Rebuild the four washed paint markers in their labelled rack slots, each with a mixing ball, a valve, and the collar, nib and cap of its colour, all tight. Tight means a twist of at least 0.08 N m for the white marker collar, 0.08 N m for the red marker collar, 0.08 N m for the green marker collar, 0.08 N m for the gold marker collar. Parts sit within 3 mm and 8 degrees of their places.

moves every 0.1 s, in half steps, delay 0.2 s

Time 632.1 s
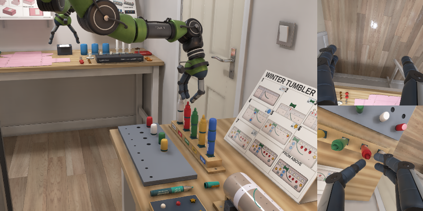C519 R530590539484598510434482573016t500483645i512516646m488516646e455518500 L372568715500600500406500465126t500575645i512426647m488426647e382511635

R434506528498492495500t500496500i500505500m500504500
R428516530498490495500t500496500i500504500m500504500
R428524530499490493500t500496500i500504500m500504500
R431534529499490493500t500495500i500505500m500505500
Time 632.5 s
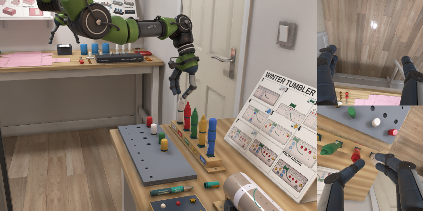C519 R521588543486599508431484571021t500480645i512518646m488518646e448521499 L372568715500600500406500465126t500575645i512426647m488426647e382511635

R432544527499490493500m500504500
R434550526499490493500t500497500i500504500m500504500
R437552525499490493500m500502500
R440552524499492493500
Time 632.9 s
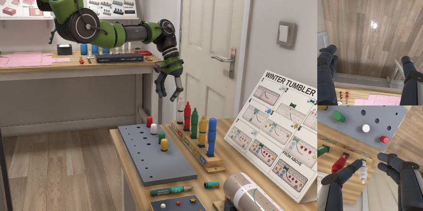C519 R509594549490599506427488567031t500475645i512523646m488523646e440524498 L372568715500600500406500465126t500575645i512426647m488426647e382511635

R444550524499492493500
R453552519498492495500
R461554514500494496500
R477554508
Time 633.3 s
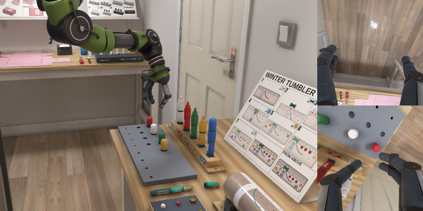C519 R499603554494600504423492563035t500474646i512526646m488525646e435526497 L372568715500600500406500465126t500575645i512426647m488426647e382511635

R488552502
R496544498
R497534497
R499520497500500500500
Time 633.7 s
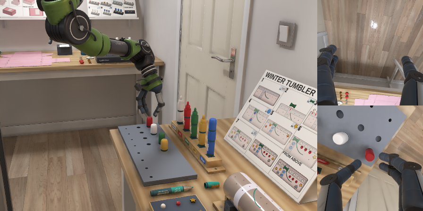C519 R494613556496600504421494561035t500474646i512526646m488525646e434525499 L372568715500600500406500465126t500575645i512426647m488426647e382511635

hold
hold
hold
R499502497t500501500
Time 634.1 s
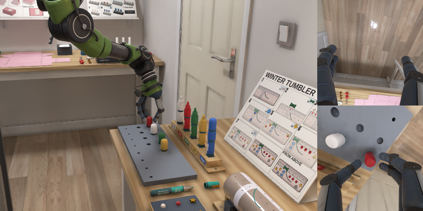C519 R494617556496600504421494561035t500474646i512526646m488525646e435525501 L372568715500600500406500465126t500575645i512426647m488426647e382511635

R501504498t500502500i500498500m500498500
R502508496t500504499
R502510496t500502500i500497500m500497500
R501510498t500503500
R501508498t500507498i500495499m500495499
